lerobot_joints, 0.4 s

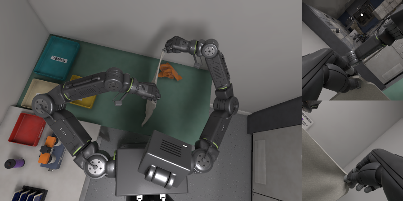R joints 83 38 -49 82 114 -64 -37, 580 -80 511, 21 51 -83, 17 82 55, 0, tips 18 40 105, 13 50 107, 4 35 104, -11 39 102, -24 40 92. L joints 100 45 -68 121 135 -49 -23, 330 -18 512, -9 -47 -88, 15 87 -48, 0, tips 12 -32 105, 19 -43 106, 4 -43 106, -10 -38 102, -23 -39 92. Torso joints 799. Base. Camera 105 79 1213, 30 -11 -95, -2 -99 11
{"right_j1.pos": 82.9, "right_j2.pos": 37.7, "right_j3.pos": -49.1, "right_j4.pos": 82.1, "right_j5.pos": 114.4, "right_j6.pos": -63.7, "right_j7.pos": -37.0, "right_grip.pos": 0, "right_thumb_x.pos": 18.3, "right_thumb_y.pos": 40.4, "right_thumb_z.pos": 104.6, "right_index_x.pos": 13.3, "right_index_y.pos": 50.4, "right_index_z.pos": 107.2, "right_middle_x.pos": 4.1, "right_middle_y.pos": 35.2, "right_middle_z.pos": 103.6, "right_ring_x.pos": -11.0, "right_ring_y.pos": 38.6, "right_ring_z.pos": 102.1, "right_little_x.pos": -23.6, "right_little_y.pos": 40.0, "right_little_z.pos": 92.0, "left_j1.pos": 99.8, "left_j2.pos": 44.9, "left_j3.pos": -68.0, "left_j4.pos": 120.9, "left_j5.pos": 134.7, "left_j6.pos": -48.6, "left_j7.pos": -23.4, "left_grip.pos": 0, "left_thumb_x.pos": 11.5, "left_thumb_y.pos": -31.6, "left_thumb_z.pos": 105.4, "left_index_x.pos": 18.8, "left_index_y.pos": -42.6, "left_index_z.pos": 105.7, "left_middle_x.pos": 4.1, "left_middle_y.pos": -43.2, "left_middle_z.pos": 106.3, "left_ring_x.pos": -10.4, "left_ring_y.pos": -38.4, "left_ring_z.pos": 102.4, "left_little_x.pos": -23.5, "left_little_y.pos": -39.5, "left_little_z.pos": 91.9, "t1.pos": 798.6, "forward.pos": 0.0, "left.pos": 0.0, "turn_left.pos": 0.0}

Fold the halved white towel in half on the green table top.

{"right_j1.pos": 81.7, "right_j2.pos": 42.1, "right_j3.pos": -48.5, "right_j4.pos": 83.2, "right_j5.pos": 115.3, "right_j6.pos": -68.0, "right_j7.pos": -38.8, "right_grip.pos": 0, "right_thumb_x.pos": 15.3, "right_thumb_y.pos": 63.1, "right_thumb_z.pos": 94.3, "right_index_x.pos": 16.1, "right_index_y.pos": 30.7, "right_index_z.pos": 100.4, "right_middle_x.pos": 3.8, "right_middle_y.pos": 32.4, "right_middle_z.pos": 102.2, "right_ring_x.pos": -11.0, "right_ring_y.pos": 39.4, "right_ring_z.pos": 102.0, "right_little_x.pos": -23.6, "right_little_y.pos": 40.8, "right_little_z.pos": 92.0, "left_j1.pos": 103.5, "left_j2.pos": 38.6, "left_j3.pos": -73.8, "left_j4.pos": 121.6, "left_j5.pos": 128.7, "left_j6.pos": -43.4, "left_j7.pos": -17.7, "left_grip.pos": 0, "left_thumb_x.pos": 15.3, "left_thumb_y.pos": -56.5, "left_thumb_z.pos": 94.8, "left_index_x.pos": 16.4, "left_index_y.pos": -27.6, "left_index_z.pos": 99.0, "left_middle_x.pos": 3.3, "left_middle_y.pos": -35.7, "left_middle_z.pos": 102.5, "left_ring_x.pos": -10.3, "left_ring_y.pos": -38.1, "left_ring_z.pos": 102.2, "left_little_x.pos": -23.4, "left_little_y.pos": -39.4, "left_little_z.pos": 91.8, "t1.pos": 799.0, "forward.pos": 0.1, "left.pos": 0.0, "turn_left.pos": 0.0}
